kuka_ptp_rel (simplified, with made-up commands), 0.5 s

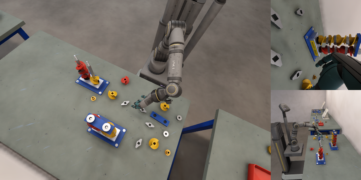R joints -18 8 4 101 -55 70 47, 475 4 862, -20 -58 -79, 95 -32 0, 47, tips 13 -2 105, 13 80 106, 6 36 62. Torso joints 314. Base. Camera 707 47 1502, -41 -12 -90, -44 90 8

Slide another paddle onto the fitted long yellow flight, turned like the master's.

PTP_REL {A1 3.89, A2 10.39, A3 -4.56, A4 -5.73, A5 1.14, A6 1.96, A7 7.73}
GRIP(48.0)
